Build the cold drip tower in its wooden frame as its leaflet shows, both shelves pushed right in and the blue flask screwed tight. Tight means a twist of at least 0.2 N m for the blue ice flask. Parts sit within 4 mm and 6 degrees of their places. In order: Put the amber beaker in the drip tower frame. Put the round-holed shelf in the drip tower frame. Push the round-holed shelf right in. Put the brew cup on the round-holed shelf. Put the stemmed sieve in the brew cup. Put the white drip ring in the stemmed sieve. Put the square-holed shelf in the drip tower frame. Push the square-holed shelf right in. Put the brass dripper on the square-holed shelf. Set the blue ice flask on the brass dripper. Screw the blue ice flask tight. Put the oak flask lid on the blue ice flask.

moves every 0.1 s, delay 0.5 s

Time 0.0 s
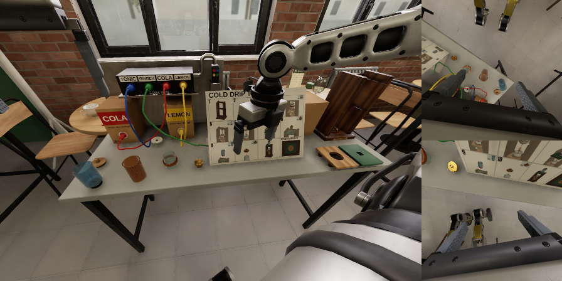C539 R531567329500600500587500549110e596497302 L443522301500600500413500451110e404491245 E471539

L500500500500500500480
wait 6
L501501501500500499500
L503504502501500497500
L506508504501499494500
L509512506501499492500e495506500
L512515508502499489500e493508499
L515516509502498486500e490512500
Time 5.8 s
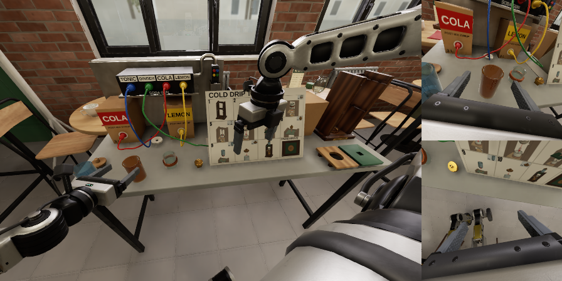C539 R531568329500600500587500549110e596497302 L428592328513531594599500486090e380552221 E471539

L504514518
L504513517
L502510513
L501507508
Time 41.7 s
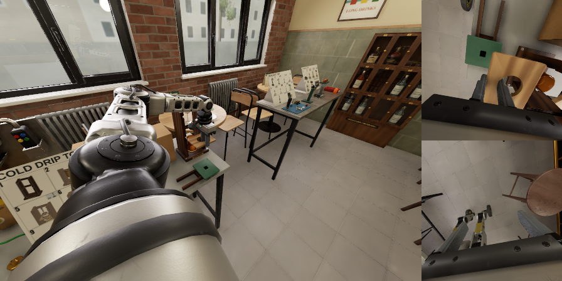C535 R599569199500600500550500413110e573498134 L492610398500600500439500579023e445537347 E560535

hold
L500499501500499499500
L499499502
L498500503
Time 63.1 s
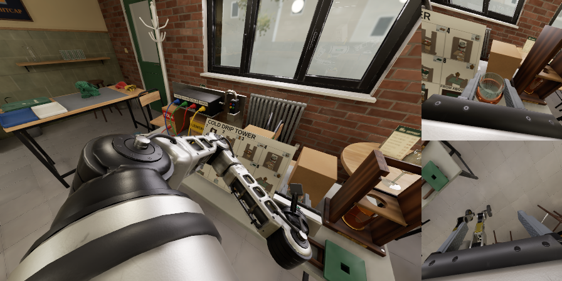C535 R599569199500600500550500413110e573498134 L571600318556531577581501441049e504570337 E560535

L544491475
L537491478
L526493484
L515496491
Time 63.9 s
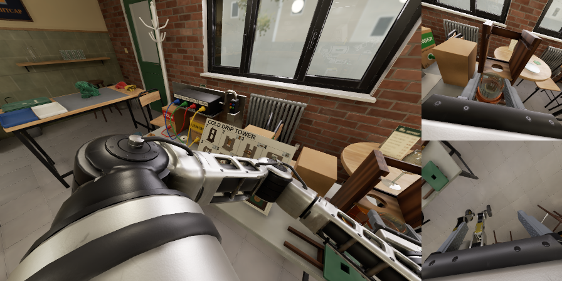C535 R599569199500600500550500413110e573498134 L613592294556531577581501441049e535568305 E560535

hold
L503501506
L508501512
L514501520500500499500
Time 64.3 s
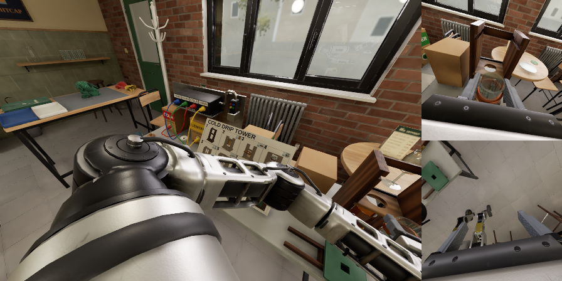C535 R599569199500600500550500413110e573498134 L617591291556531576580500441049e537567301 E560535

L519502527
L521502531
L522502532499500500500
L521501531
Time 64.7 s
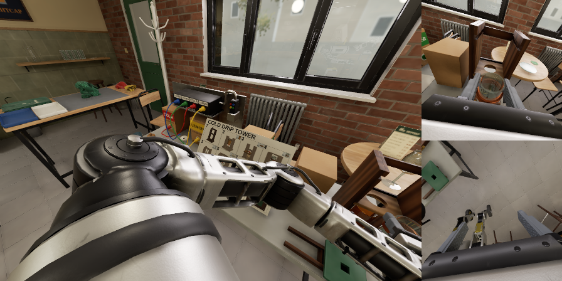C535 R599569199500600500550500413110e573498134 L619591294556531576580500441049e537566302 E560535

L520500528
L517501522
L513502517
L509502513
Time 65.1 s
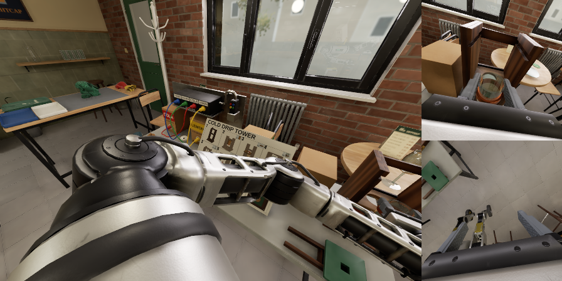C535 R599569199500600500550500413110e573498134 L628592307556531577581499441049e538564304 E560535

L507501509
L504500505
hold
L500499500
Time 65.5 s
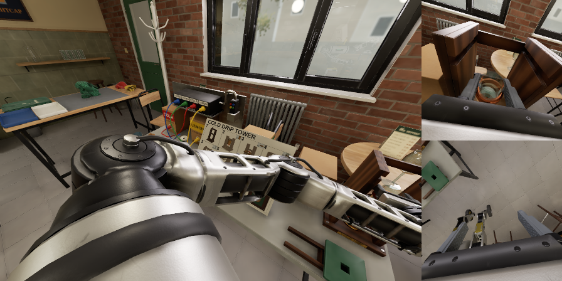C535 R599569199500600500550500413110e573498134 L636593317556531576581499441049e539562302 E560535

hold
hold
hold
L501500500
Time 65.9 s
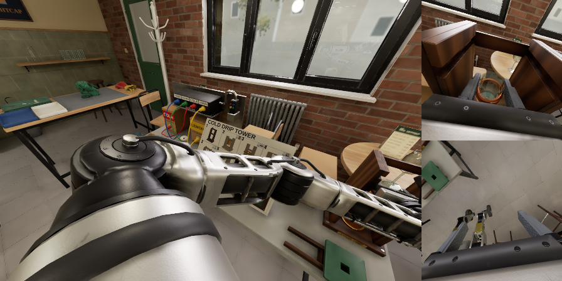C535 R599569199500600500550500413110e573498134 L638593320556531576581499441049e540561301 E560535

L501501499
L501502499
L501503499
L501504499
L500504499
L499504500
L499505501
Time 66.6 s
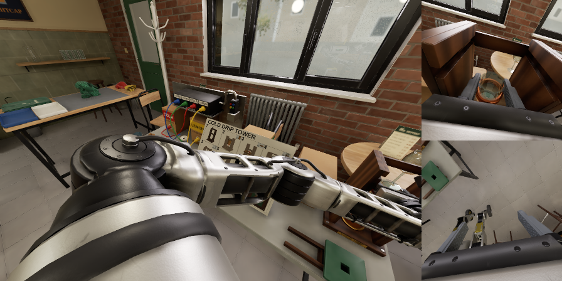C535 R599569199500600500550500413110e573498134 L638593320556531576581499441049e540561301 E560535

L500505501
L500504500
L500505499
L500505500
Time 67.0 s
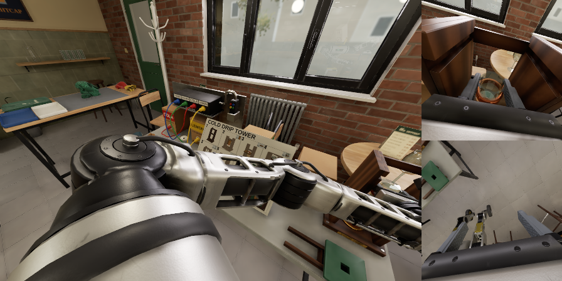C535 R599569199500600500550500413110e573498134 L638595319557531576580499441049e540562300 E560535

L500505500
L500505500
L501505500
L501505501
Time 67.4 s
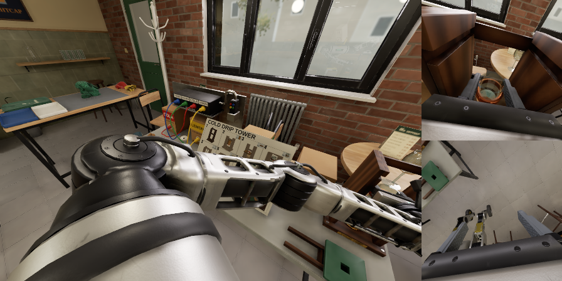C535 R599569199500600500550500413110e573498134 L638597320556531576581499441049e540563298 E560535

L501505501
L500504500
L500503501
hold
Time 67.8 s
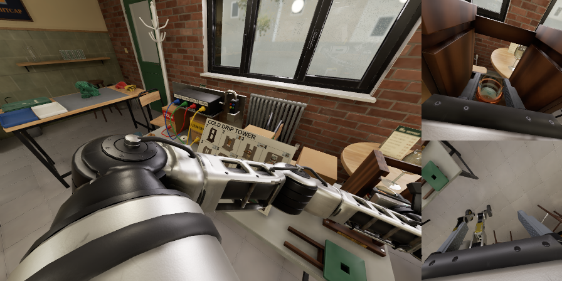C535 R599569199500600500550500413110e573498134 L638600320556531576581499441049e540564297 E560535

L500502500
hold
hold
L500500500500500500500
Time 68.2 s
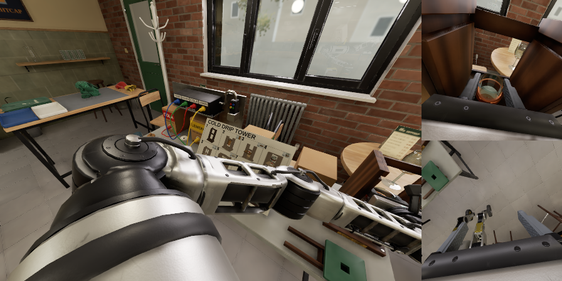C535 R599569199500600500550500413110e573498134 L638601320556531576581499441049e540564296 E560535

hold
hold
hold
L500500500500500500514
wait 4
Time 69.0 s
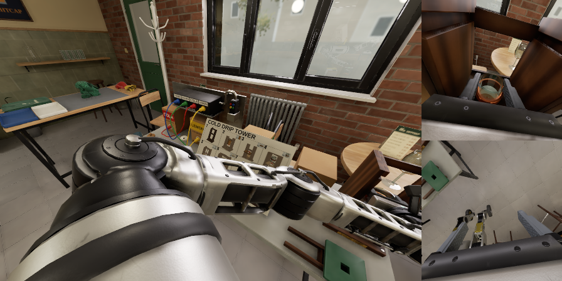C535 R599569199500600500550500413110e573498134 L638601320556531576581499441049e540564296 E560535

hold
L498501496
L494501491
L488498483
L483496476
L478495470
L475494469500500500487
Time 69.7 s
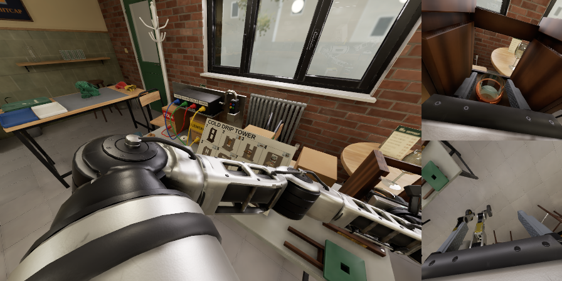C535 R599569199500600500550500413110e573498134 L638601320556531576581500441063e540564296 E560535

L476495470
L479496473
L485498480
L491499487
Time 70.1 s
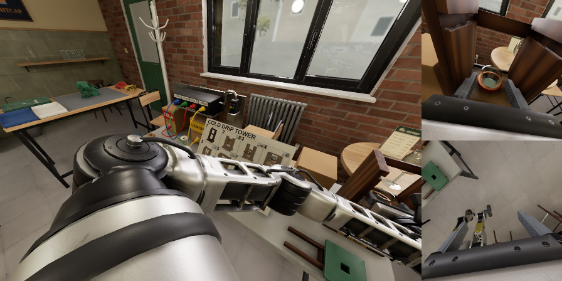C535 R599569199500600500550500413110e573498134 L632600311557531576580499441063e538567300 E560535

L496499494
hold
hold
hold
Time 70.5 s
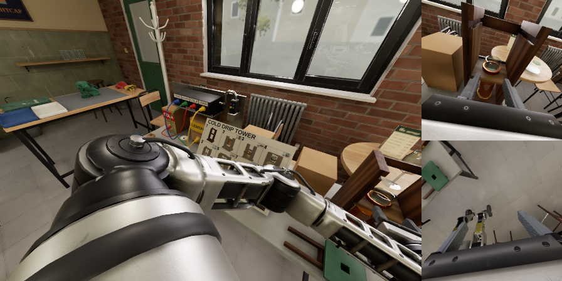C535 R599569199500600500550500413110e573498134 L623599299557531576580499440050e536569301 E560535

B500500494
B500500484
B500500473
R500500499 L501500499 B500500462
L501500499 B500500452
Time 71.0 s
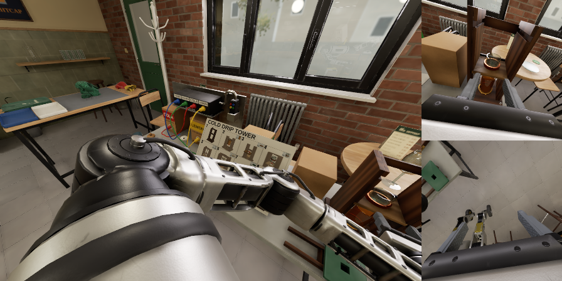C535 R599569199500600500550500413110e573498134 L621598296557531576580499441050e536570301 E560535

R500500499 L500499498 B500500444
B500500437
L500500499 B500500431
R499500499 B500500426
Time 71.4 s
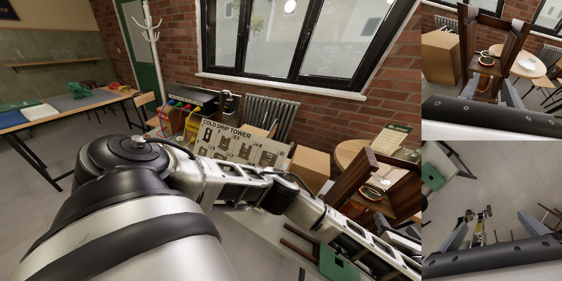C535 R599569199500600500550500413110e571498132 L621598296557531576580499441050e537570300 E560535

B500500424
B500500423
L500500500 B500500424
B500500427
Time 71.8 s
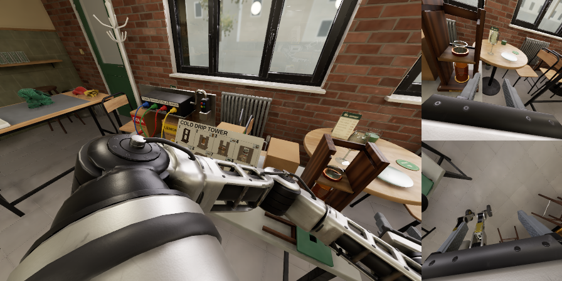C535 R599569199500600500550500413110e570499131 L621598296557531576580499441050e538570299 E560535

B500500431
B500500437
B500500445
R500500501 B500500453
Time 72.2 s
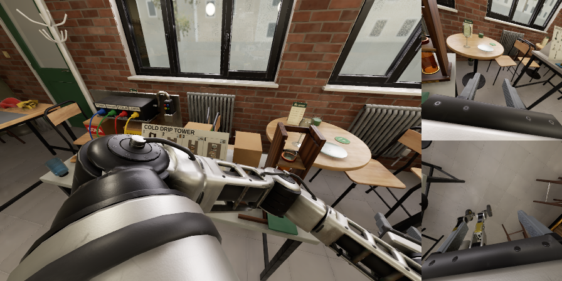C535 R599569199500600500550500413110e570499131 L621598296557531576580499441050e538570299 E560535

L500500501 B500500462
B500500473
R501500501 L499500501 B500500484
L499500502
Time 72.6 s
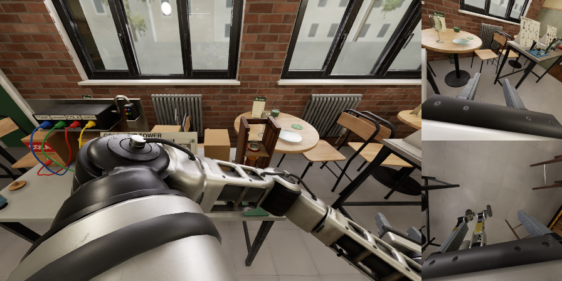C535 R599569199500600500550500413110e571499132 L621598296557531576580499441050e537570299 E560535

R500500501
hold
hold
hold
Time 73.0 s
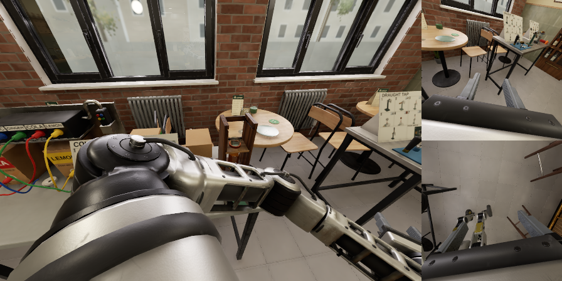C535 R599569199500600500550500413110e573499133 L621598296557531576580499441050e536570300 E560535

L497495502498499499500
L493487504495498497500
L487477509491497495500
L481468513488495494500
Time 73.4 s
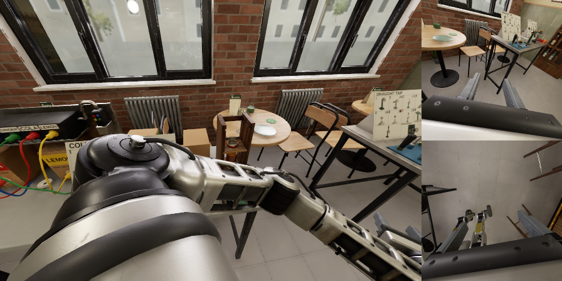C535 R599569199500600500550500413110e573498134 L621598296557531576580499440050e536570301 E560535

L475459517485493492500
L471454518482492490500
L467456520481490490500
L466463522482490491500
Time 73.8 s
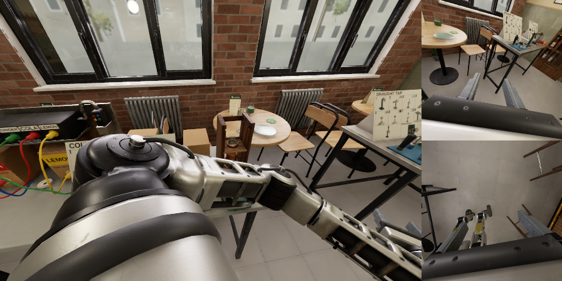C535 R599569199500600500550500413110e573498134 L618593298556535575582491443050e534569306 E560535

L471475519486492493500e487493521
L477485516490493495500e490466532
L479490516491493496500e490459533
L476492518490492496500e484469529
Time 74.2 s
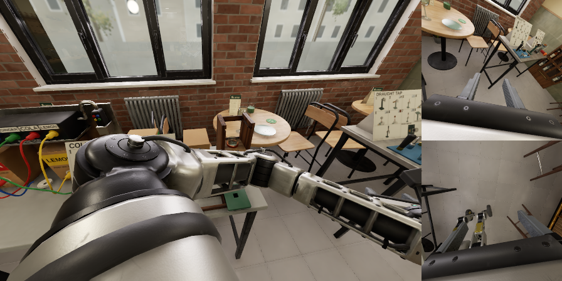C535 R599569199500600500550500413110e573498134 L607576304554545571584470455050e530567315 E560535

L465495524487491494500e471482530
L454497532484489493500e457492532
L448501536483487493500e446488534
L447503536483486493500e436477534
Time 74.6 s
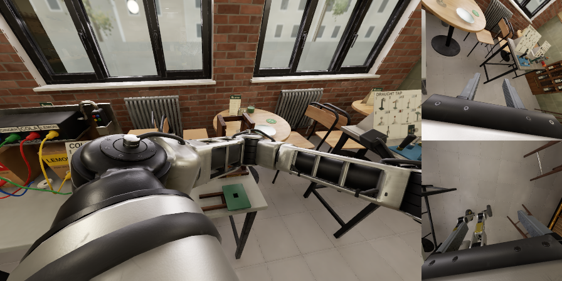C535 R599569199500600500550500413110e573498134 L594566313551554567584453474050e523557330 E560535

L448503535483486493500e431479526
L448503534483485494500e430488516
L447503534484485494500e427490507
L447503534484485494500e421486499
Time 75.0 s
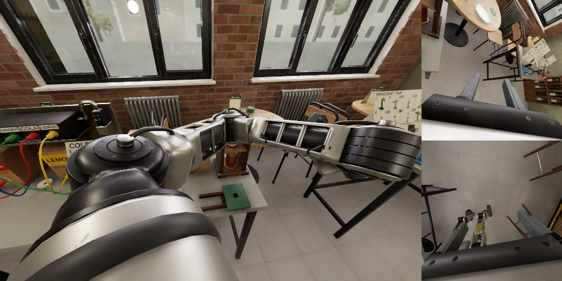C535 R599569199500600500550500413110e573498134 L575564326546563562581441500050e505550345 E560535

L447503534484484495500e423481490
L447502534485483496500
L447500534486483496500
L446500534486483496500
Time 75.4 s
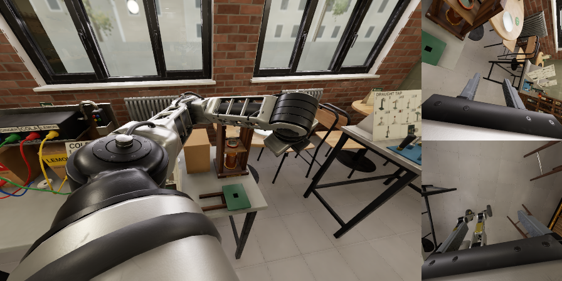C535 R599569199500600500550500413110e573498134 L552566341541574554571437532050e473543353 E560535

L446500534486482497500
L447500534487481498500
L448501534487482498500
L448502534487482498500
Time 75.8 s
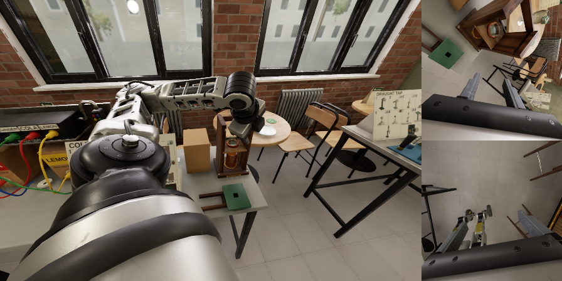C535 R599569199500600500550500413110e573498134 L529566356534582545554443562050e440533345 E560535

L448501534488481499500
L448500533489480500500e491497489
L449505533489480500500e495502495
L452511532489480500500
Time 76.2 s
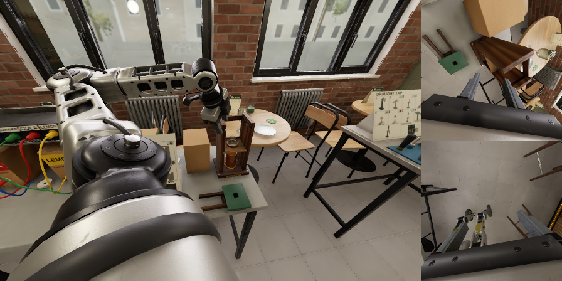C535 R599569199500600500550500413110e573498134 L505566371527590536531457585050e422523331 E560535

L456519529489480501500
L460528525490480502500
L465537521491480503500
L469545517491479503500
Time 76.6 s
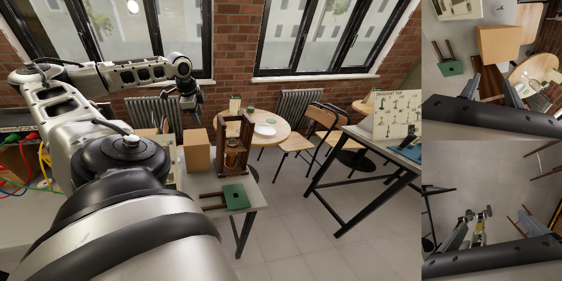C535 R599569199500600500550500413110e573498134 L482568386519595526503473596050e417522325 E560535

L471550515491479504500
L473552513492480504500
L476552512493481504500
L479550512495484504500
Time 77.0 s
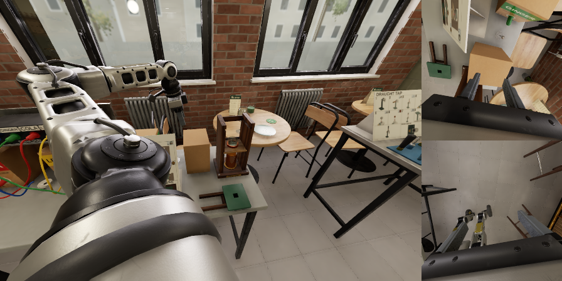C535 R599569199500600500550500413110e573498134 L464580397511598514474489596050e420522328 E560535

L486545509497490503500
L493538505499495502500
L497528502500498501500
L499518501
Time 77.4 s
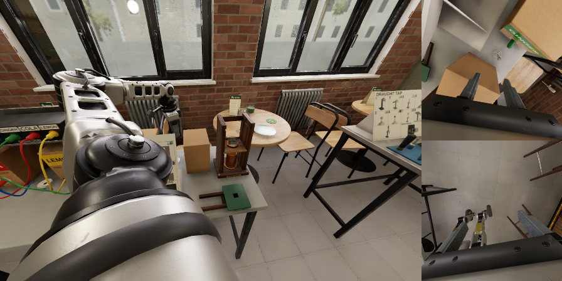C535 R599569199500600500550500413110e573498134 L454599403504600505449498586050e425525334 E560535

L500508500500500500500
hold
L501500500
hold
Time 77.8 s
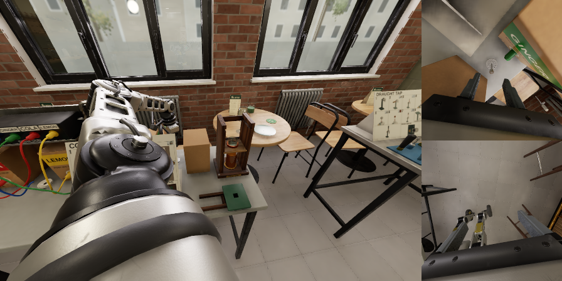C535 R599569199500600500550500413110e573498134 L448619406500600500437500578050e435533342 E560535

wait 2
L500504500
L500509500
L500514499
L500515499
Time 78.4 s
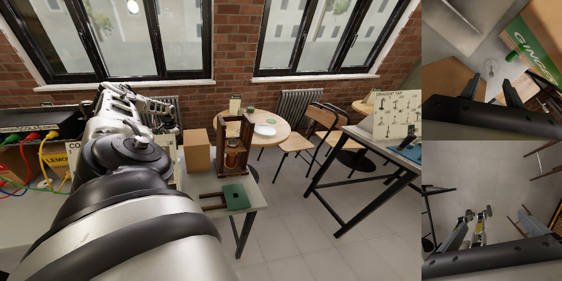C535 R599569199500600500550500413110e573498134 L448621406500600500437500578050e436534343 E560535

L500512500
L500508500
L500504500
hold
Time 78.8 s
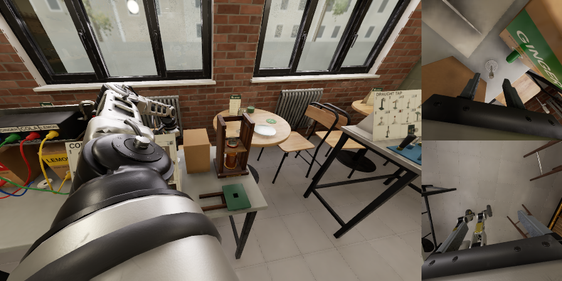C535 R599569199500600500550500413110e573498134 L448624406500600500437500578050e437535343 E560535

hold
L500500500500500500460
L500500500500500500460
L500500500500500500460
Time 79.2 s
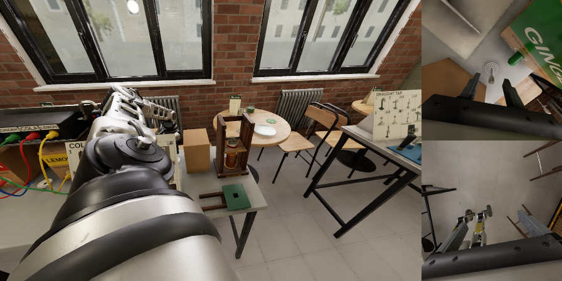C535 R599569199500600500550500413110e573498134 L448629406500600500437500578050e439537344 E560535

L500500500500500500487
hold
hold
hold
hold
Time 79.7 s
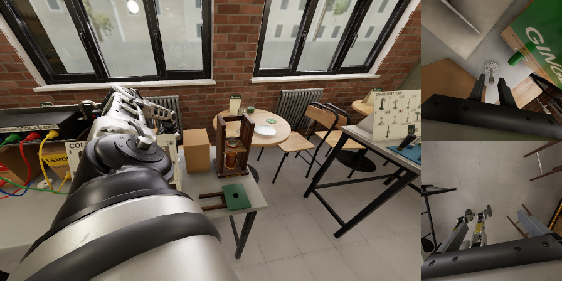C535 R599569199500600500550500413110e573498134 L448629406500600500437500578012e439537344 E560535

L500494500
L500486500
L500474500
L500463500
L499458499
L501457498
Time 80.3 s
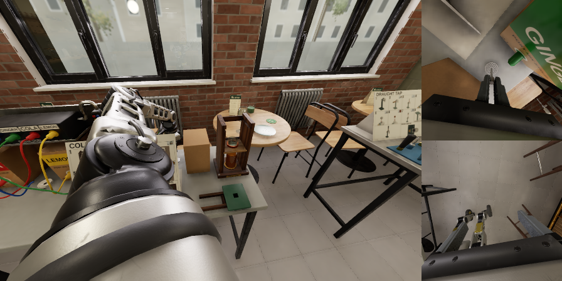C535 R599569199500600500550500413110e573498134 L448628406500600500437500578011e439536344 E560535

L502455498500501500500
L504452498e489494492
L506448497500503500500
L507444497500504500500
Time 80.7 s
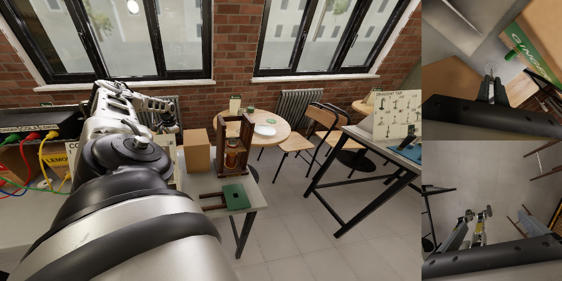C535 R599569199500600500550500413110e573498134 L448613406500600500437500578011e433531341 E560535

L508442496500505500500
L510441496500505500500
L510440497500505500500
L510444497499505500500
